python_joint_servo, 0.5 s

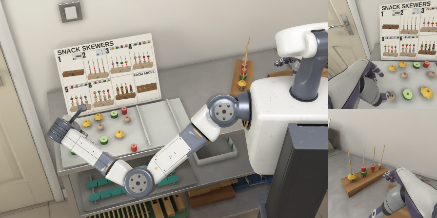R joints 74 56 -85 115 -118 36 -124, 535 -93 153, -3 48 -88, 94 32 14, 96, tips 15 -12 123, 21 106 124, 4 106 125, -13 107 122, -28 104 102. L joints -38 44 77 79 85 -76 -7, 231 733 111, 33 -38 -86, -75 -66 0, 27, tips 15 -18 125, 15 -76 126, 6 -44 74, -10 -40 66, -22 -39 59. Torso joints 732. Base. Camera -840 372 1261, 72 3 -69, 2 -100 -1
right.servo_j([1.286, 0.980, -1.477, 2.010, -2.053, 0.629, -2.160])
right.gripper.move(0.096)
right.move_thumb(0.015, -0.012, 0.123)
right.move_index(0.021, 0.106, 0.124)
right.move_middle(0.004, 0.106, 0.125)
right.move_ring(-0.013, 0.107, 0.122)
right.move_little(-0.028, 0.104, 0.102)
left.servo_j([-0.662, 0.765, 1.340, 1.376, 1.478, -1.325, -0.120])
left.gripper.move(0.027)
left.move_thumb(0.015, -0.018, 0.125)
left.move_index(0.015, -0.076, 0.126)
left.move_middle(0.006, -0.044, 0.074)
left.move_ring(-0.010, -0.040, 0.066)
left.move_little(-0.022, -0.039, 0.059)
torso.move(0.732)
base.move(0.000, 0.000, 0.000)

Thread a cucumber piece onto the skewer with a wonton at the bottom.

left.servo_j([-0.628, 0.803, 1.348, 1.111, 1.494, -1.308, -0.322])
